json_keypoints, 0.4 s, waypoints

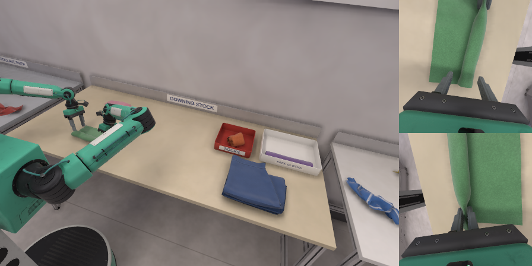R 548 -62 30, -36 21 -91, 93 -2 -37, 11. L 578 131 67, -21 -19 -96, -98 3 21, 61. Base. Camera -243 -822 901, 76 17 -62, 27 -96 7
{"right": {"points": [591.1, -87.0, 139.1, 533.9, -61.2, 35.7, 562.4, -61.8, 24.3]}, "left": {"points": [603.4, 154.5, 182.0, 538.3, 132.5, 75.5, 617.8, 129.8, 58.6]}, "base": [0.0, 0.0, 0.000]}

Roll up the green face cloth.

{"right": {"points": [613.0, -88.4, 130.9, 539.9, -61.9, 38.5, 563.3, -62.3, 23.9]}, "left": {"points": [577.4, 157.5, 188.0, 538.4, 135.6, 69.5, 619.6, 132.8, 71.1]}, "base": [0.1, 0.3, 0.000]}
